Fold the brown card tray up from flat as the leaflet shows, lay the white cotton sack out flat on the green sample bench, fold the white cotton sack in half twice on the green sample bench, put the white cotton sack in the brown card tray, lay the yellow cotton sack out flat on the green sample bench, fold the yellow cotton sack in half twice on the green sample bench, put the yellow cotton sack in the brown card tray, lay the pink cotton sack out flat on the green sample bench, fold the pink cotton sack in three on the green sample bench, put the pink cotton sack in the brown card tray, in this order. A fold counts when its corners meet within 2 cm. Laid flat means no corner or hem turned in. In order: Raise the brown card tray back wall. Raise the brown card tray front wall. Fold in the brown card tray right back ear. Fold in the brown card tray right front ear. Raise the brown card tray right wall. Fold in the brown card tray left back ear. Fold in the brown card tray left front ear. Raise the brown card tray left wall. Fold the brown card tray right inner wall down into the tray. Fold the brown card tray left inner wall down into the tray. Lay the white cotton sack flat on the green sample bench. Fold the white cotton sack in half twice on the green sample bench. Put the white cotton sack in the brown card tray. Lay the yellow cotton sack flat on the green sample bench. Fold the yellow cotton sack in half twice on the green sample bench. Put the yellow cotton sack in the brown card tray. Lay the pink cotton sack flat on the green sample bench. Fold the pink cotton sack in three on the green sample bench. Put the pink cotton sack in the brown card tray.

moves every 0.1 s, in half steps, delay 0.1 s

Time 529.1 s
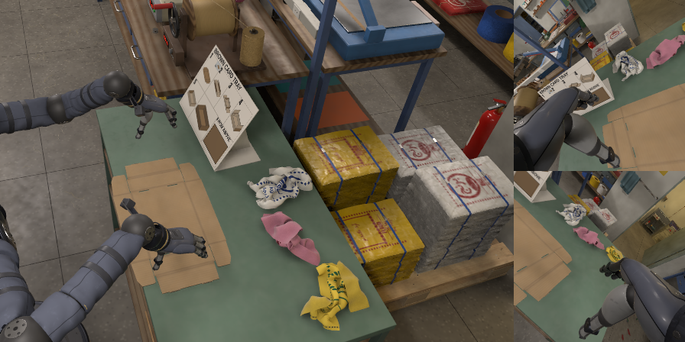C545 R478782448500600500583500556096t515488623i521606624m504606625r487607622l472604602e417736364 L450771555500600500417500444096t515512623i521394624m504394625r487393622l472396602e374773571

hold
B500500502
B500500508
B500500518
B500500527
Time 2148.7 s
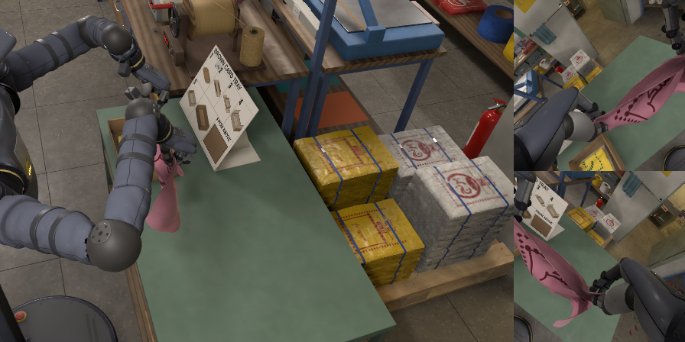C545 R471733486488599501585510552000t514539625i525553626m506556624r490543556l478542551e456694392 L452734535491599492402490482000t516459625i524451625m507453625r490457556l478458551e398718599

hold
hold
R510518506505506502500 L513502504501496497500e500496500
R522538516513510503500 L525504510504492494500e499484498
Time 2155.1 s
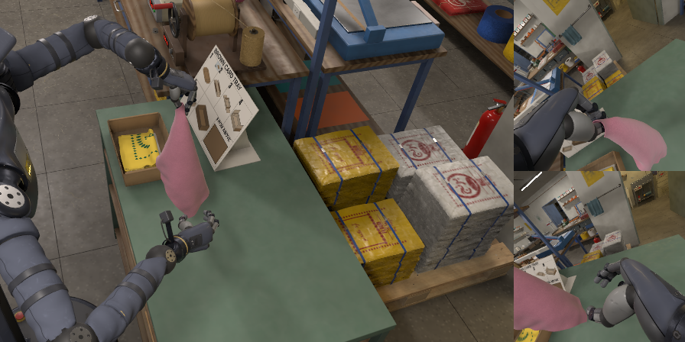C545 R487782481483545588598500519043t515518624i524575626m506575625r490540566l478539559e437741365 L473737540504600501407504464000t516459625i524451625m507454625r490457556l478458551e403715594

hold
hold
hold
hold
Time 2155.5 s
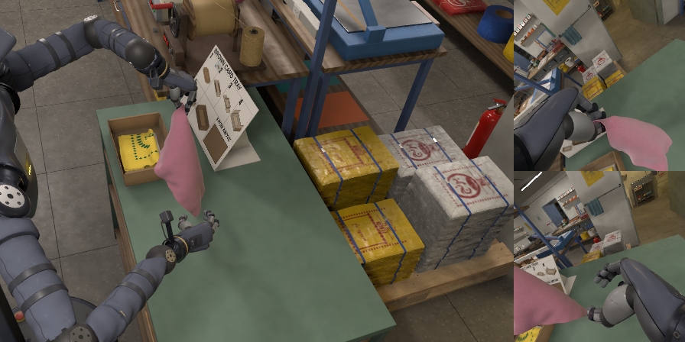C545 R487782481483545588598500519043t515518624i524575626m506575625r490540566l478539559e437741365 L473737540504600501407504464000t516459625i524451625m507454625r490457556l478458551e403715594

hold
hold
hold
hold
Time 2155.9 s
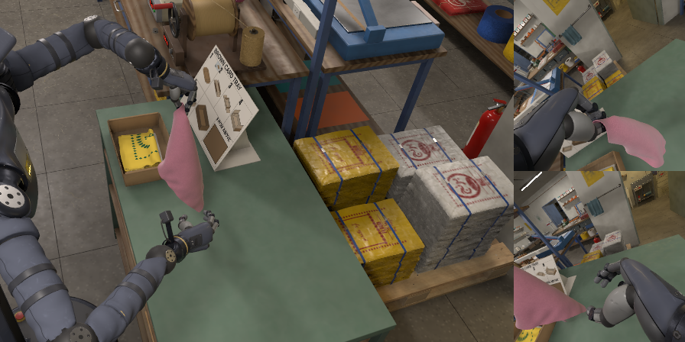C545 R487782481483545588598500519043t515518624i524575626m506575625r490540566l478539559e437741365 L473737540504600501407504464000t516459625i524451625m507454625r490457556l478458551e403715594

hold
hold
hold
hold
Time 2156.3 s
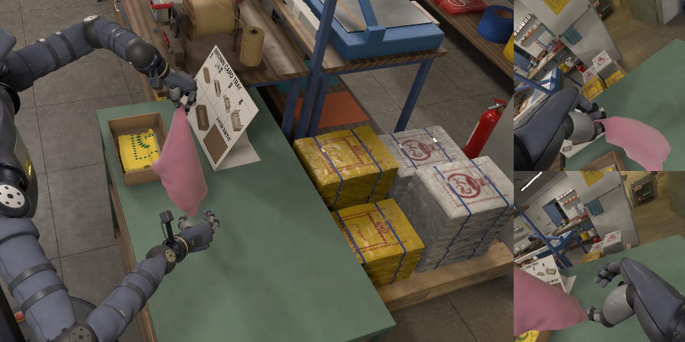C545 R487782481483545588598500519043t515518624i524575626m506575625r490540566l478539559e437741365 L473737540504600501407504464000t516459625i524451625m507454625r490457556l478458551e403715594

hold
hold
hold
hold
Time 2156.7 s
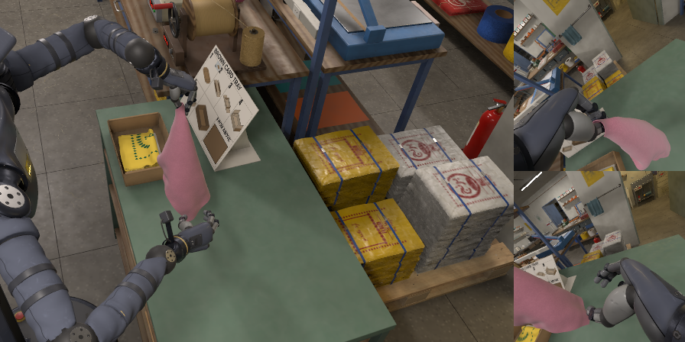C545 R487782481483545588598500519043t515518624i524575626m506575625r490540566l478539559e437741365 L473737540504600501407504464000t516459625i524451625m507454625r490457556l478458551e403715594

hold
hold
hold
hold
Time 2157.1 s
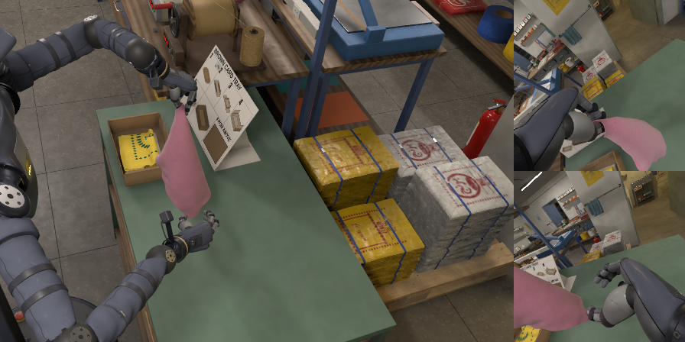C545 R487782481483545588598500519043t515518624i524575626m506575625r490540566l478539559e437741365 L473737540504600501407504464000t516459625i524451625m507454625r490457556l478458551e403715594

hold
hold
hold
hold
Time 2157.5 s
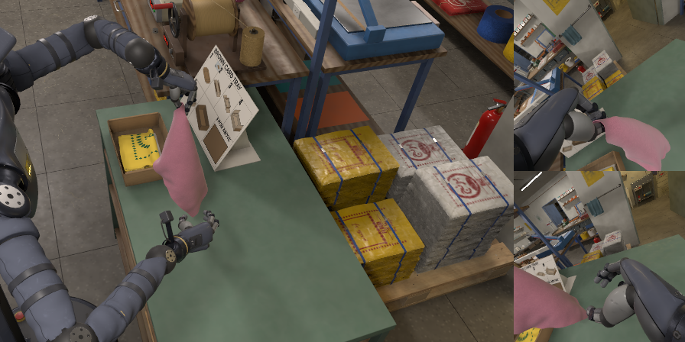C545 R487782481483545588598500519043t515518624i524575626m506575625r490540566l478539559e437741365 L473737540504600501407504464000t516459625i524451625m507454625r490457556l478458551e403715594

hold
hold
hold
hold
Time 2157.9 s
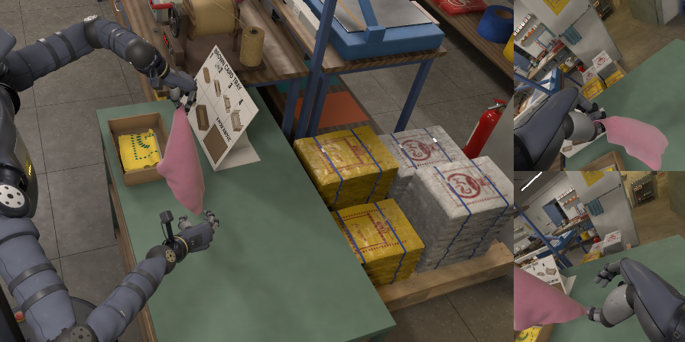C545 R487782481483545588598500519043t515518624i524575626m506575625r490540566l478539559e437741365 L473737540504600501407504464000t516459625i524451625m507454625r490457556l478458551e403715594

hold
hold
hold
hold
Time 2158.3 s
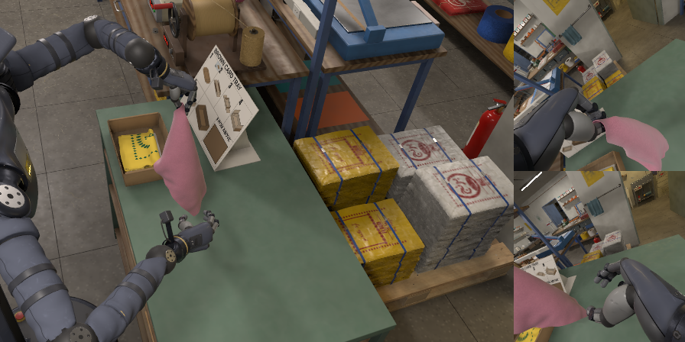C545 R487782481483545588598500519043t515518624i524575626m506575625r490540566l478539559e437741365 L473737540504600501407504464000t516459625i524451625m507454625r490457556l478458551e403715594

hold
hold
hold
hold
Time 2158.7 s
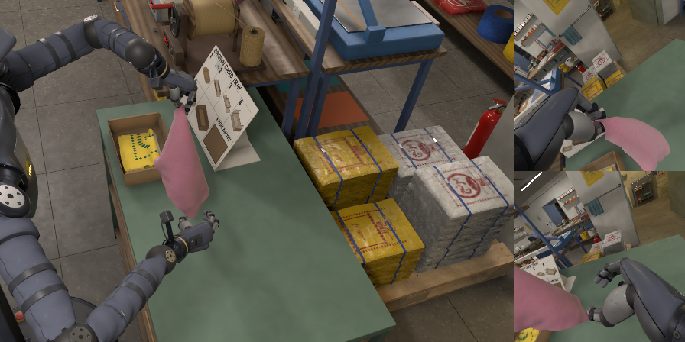C545 R487782481483545588598500519043t515518624i524575626m506575625r490540566l478539559e437741365 L473737540504600501407504464000t516459625i524451625m507454625r490457556l478458551e403715594

hold
hold
hold
hold
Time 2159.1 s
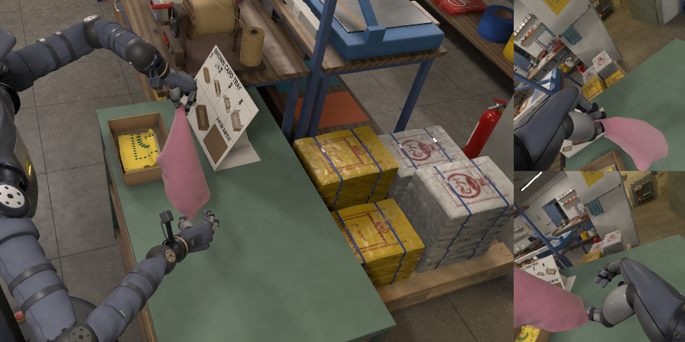C545 R487782481483545588598500519043t515518624i524575626m506575625r490540566l478539559e437741365 L473737540504600501407504464000t516459625i524451625m507454625r490457556l478458551e403715594

L501500502500496500500
L505500504502490499500
L508500507502482499500
L512498510501474497500
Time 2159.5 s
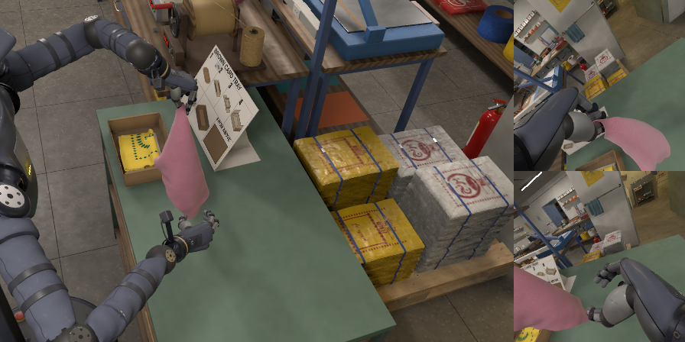C545 R487782481483545588598500519043t515518624i524575626m506575625r490540566l478539559e437741365 L473737541504600501409504459000t516459625i524451625m507454625r490457556l478458551e404715594

L514498511503468496500e514482484
L517500511503464496500e512462480
L518500513503462496500e510450479
L515498512503462496500e511448474
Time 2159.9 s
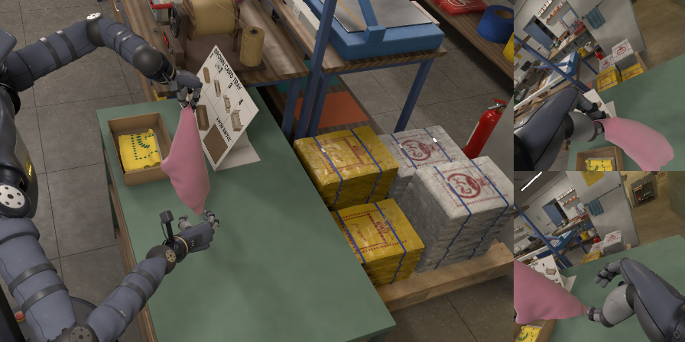C545 R487782481483545588598500519043t515518624i524575626m506575625r490540566l478539559e437741365 L477737544506600504422507438000t516459625i524451625m507454625r490457556l478458551e407711590

L513498512504462498500e513448469
L512500510504462498500e513448464
L511498508504462498500e512450462
L510498506504462498500e512452458
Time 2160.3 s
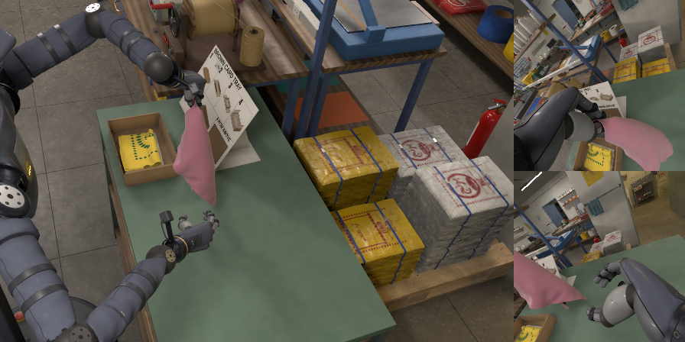C545 R487782481483545588598500519043t515518624i524575626m506575625r490540566l478539559e437741365 L480737546506600508443510418000t516459625i524451625m507455625r490457556l478458551e409700584

L509500504504462498500e513456455
L509500504504462498500e514460452
L507498505504466498500e513466455
L507498505502472499500e510474461
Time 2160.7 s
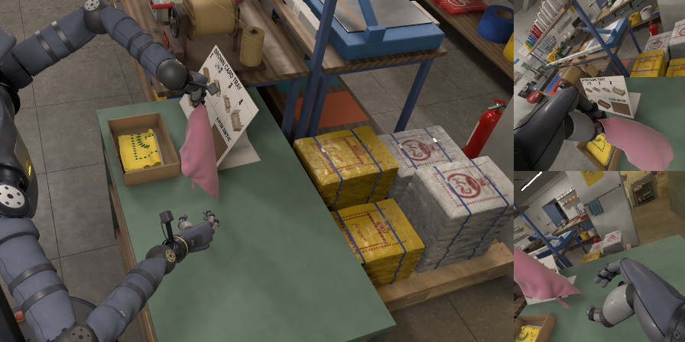C545 R487782481483545588598500519043t515518624i524575626m506575625r490540566l478539559e437741365 L482737547504599512468512406000t516459625i524451625m507455625r490457556l478458551e412690574

L505500504502480499500e507482470
L504500503502488499500
L501500502500494500500
hold
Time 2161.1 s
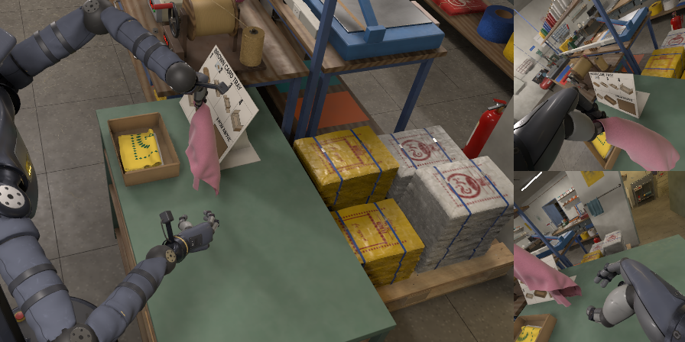C545 R487782481483545588598500519043t515518624i524575626m506575625r490540566l478539559e437741365 L483737548503599513481514403000t516459625i524451625m506455624r490457556l478458551e414686567

hold
hold
hold
hold
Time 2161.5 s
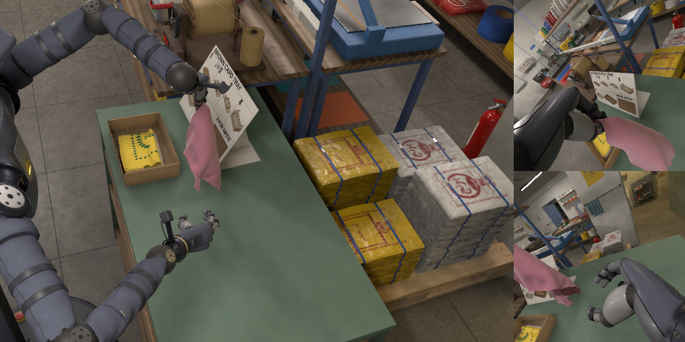C545 R487782481483545588598500519043t515518624i524575626m506575625r490540566l478539559e437741365 L483737548503599513482514403000t516459625i524451625m506455624r490457556l478458551e414686567

hold
hold
hold
hold
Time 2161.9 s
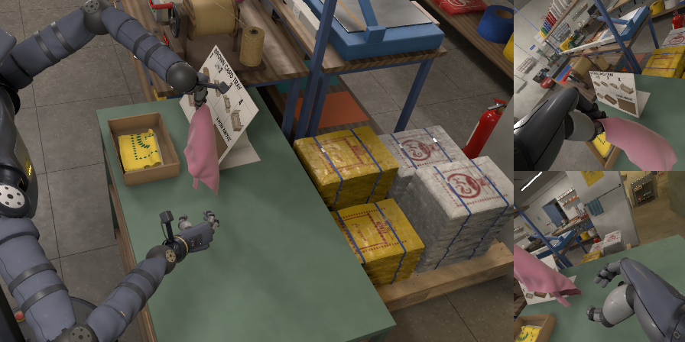C545 R487782481483545588598500519043t515518624i524575626m506575625r490540566l478539559e437741365 L483737548503599513481514403000t516459625i524451625m506455624r490457556l478458551e414686567

hold
L500498500
hold
hold
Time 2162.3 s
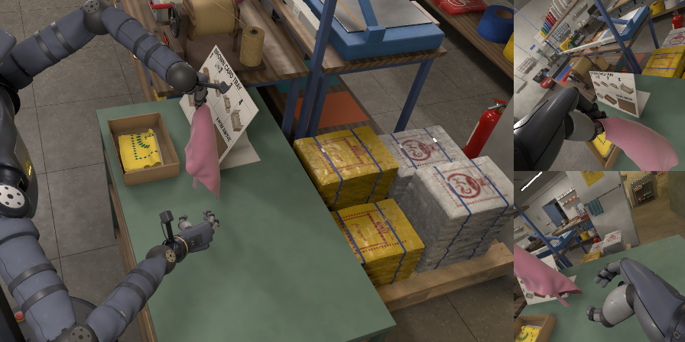C545 R487782481483545588598500519043t515518624i524575626m506575625r490540566l478539559e437741365 L483737548503599513481513403000t516459625i524451625m506455624r490457556l478458551e414686567

hold
hold
hold
hold
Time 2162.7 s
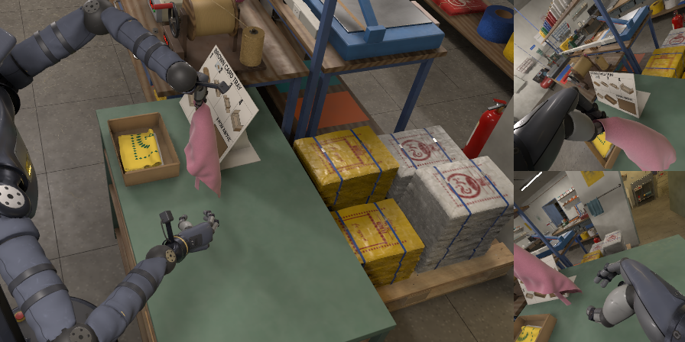C545 R487782481483545588598500519043t515518624i524575626m506575625r490540566l478539559e437741365 L483736548503599513481514403000t516459625i524451625m506455624r490457556l478458551e414686567

hold
hold
hold
hold
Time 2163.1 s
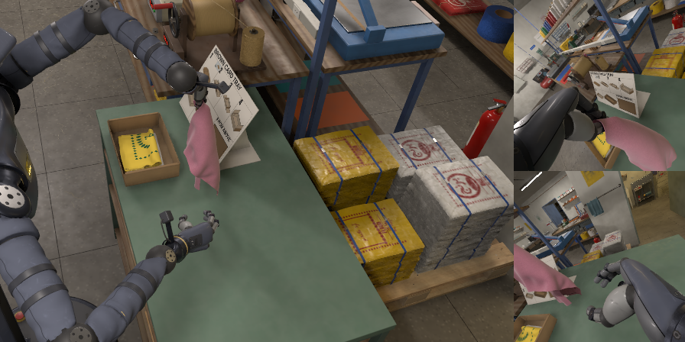C545 R487782481483545588598500519043t515518624i524575626m506575625r490540566l478539559e437741365 L483736548503599513481514403000t516459625i524451625m506455624r490457556l478458551e414686567

hold
hold
hold
hold
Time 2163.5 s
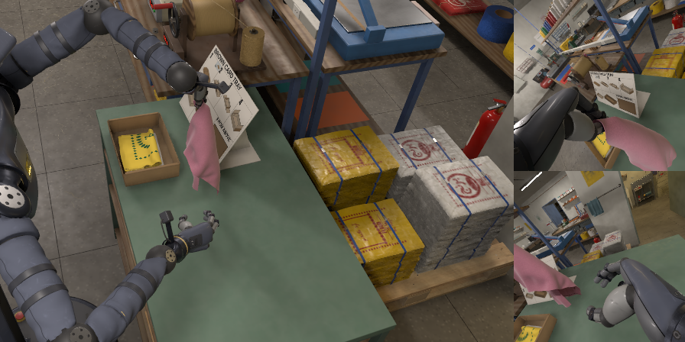C545 R487782481483545588598500519043t515518624i524575626m506575625r490540566l478539559e437741365 L483737548503599513481514403000t516459625i524451625m506455624r490457556l478458551e414686567

hold
hold
hold
hold
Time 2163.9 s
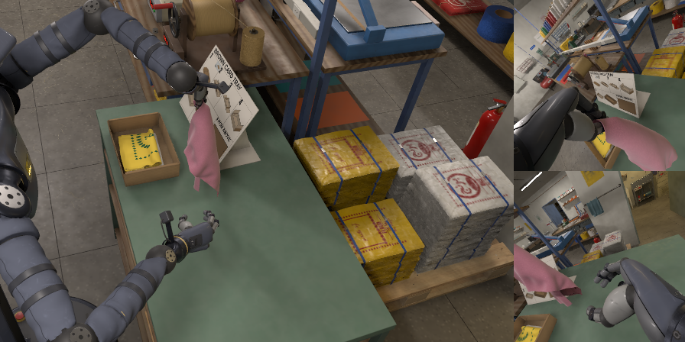C545 R487782481483545588598500519043t515518624i524575626m506575625r490540566l478539559e437741365 L483737548503599513481514403000t516459625i524451625m506455624r490457556l478458551e414686567

hold
hold
hold
hold
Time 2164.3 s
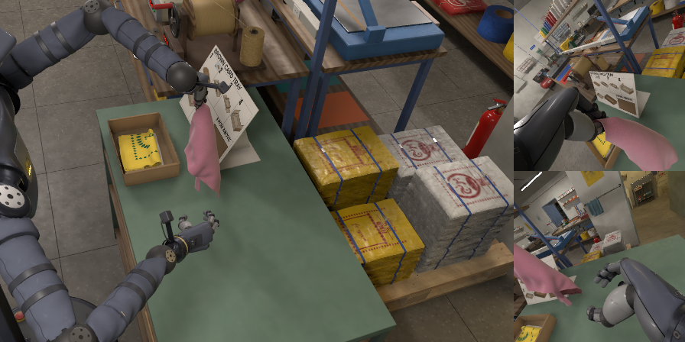C545 R487782481483545588598500519043t515518624i524575626m506575625r490540566l478539559e437741365 L483737548503599513481514403000t516459625i524451625m506455624r490457556l478458551e414686567

hold
hold
hold
hold
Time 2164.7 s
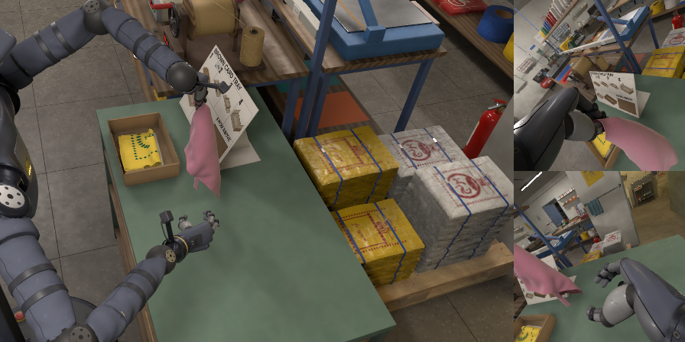C545 R487782481483545588598500519043t515518624i524575626m506575625r490540566l478539559e437741365 L483737548503599513481514403000t516459625i524451625m506455624r490457556l478458551e414686567

hold
hold
hold
hold
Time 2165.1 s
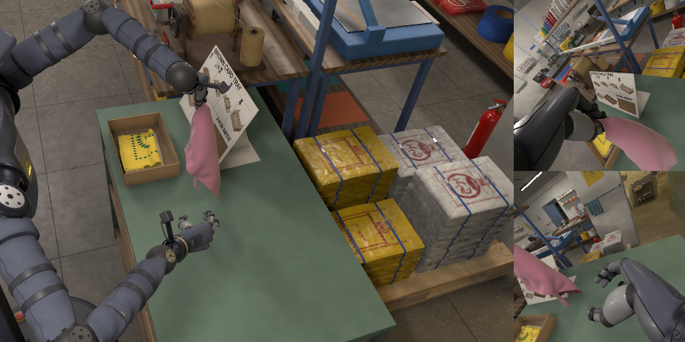C545 R487782481483545588598500519043t515518624i524575626m506575625r490540566l478539559e437741365 L483737548503599513481514403000t516459625i524451625m506455624r490457556l478458551e414686567

hold
hold
hold
hold
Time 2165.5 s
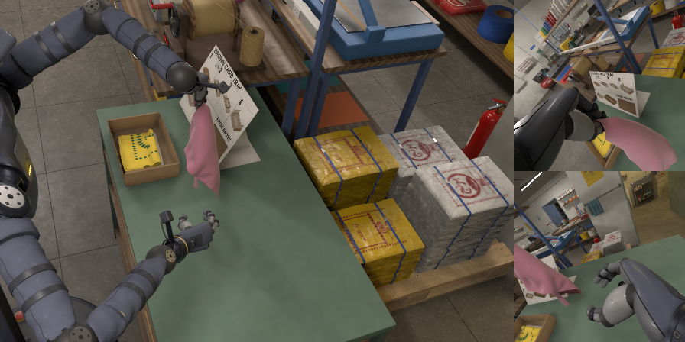C545 R487782481483545588598500519043t515518624i524575626m506575625r490540566l478539559e437741365 L483737548503599513481514403000t516459625i524451625m506455624r490457556l478458551e414686567

hold
hold
hold
hold
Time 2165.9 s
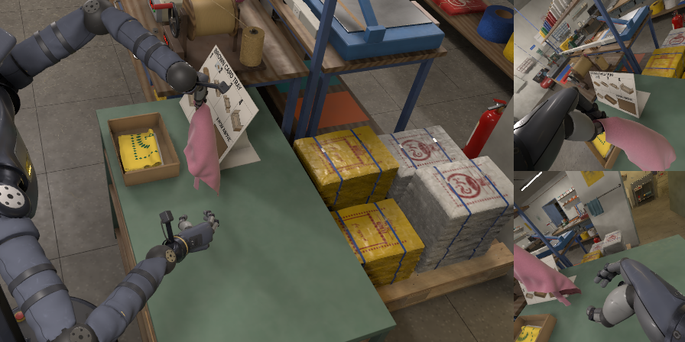C545 R487782481483545588598500519043t515518624i524575626m506575625r490540566l478539559e437741365 L483737548503599513481514403000t516459625i524451625m506455624r490457556l478458551e414686567

hold
hold
hold
hold
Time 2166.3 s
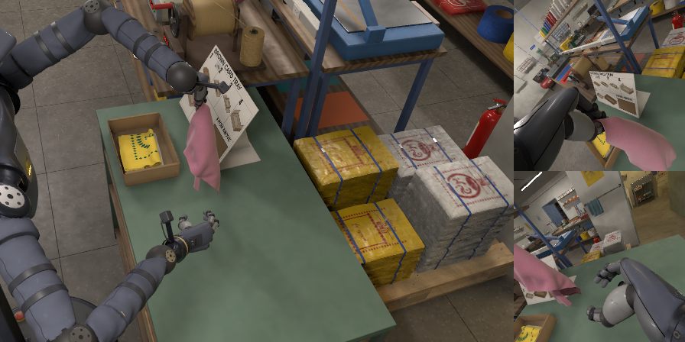C545 R487782481483545588598500519043t515518624i524575626m506575625r490540566l478539559e437741365 L483737548503599513481514403000t516459625i524451625m506455624r490457556l478458551e414686567

hold
hold
hold
L493502504500514504500
L488504506498530510500e478490527
